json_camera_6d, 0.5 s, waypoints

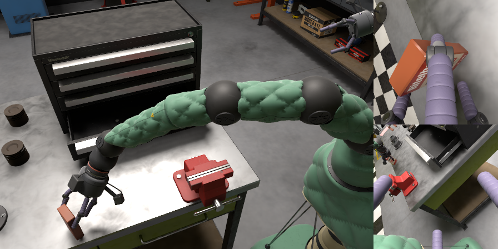R 506 -316 1068, -93 32 20, -6 -64 76, 102. L -324 263 853, -47 86 17, -34 -36 87, 70. Camera 856, 0 -72 -69
{"right": {"position": [0.506, -0.316, 1.068], "rotation": [-0.368, -0.697, -0.615, -0.058, -0.643, 0.764], "gripper": 0.102}, "left": {"position": [-0.324, 0.263, 0.853], "rotation": [-0.812, -0.350, -0.468, -0.343, -0.362, 0.867], "gripper": 0.070}}

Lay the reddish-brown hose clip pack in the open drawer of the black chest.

{"right": {"position": [0.506, -0.316, 1.068], "rotation": [-0.367, -0.697, -0.616, -0.058, -0.644, 0.763], "gripper": 0.102}, "left": {"position": [-0.307, 0.177, 0.814], "rotation": [-0.883, -0.170, -0.437, -0.310, -0.488, 0.816], "gripper": 0.059}}
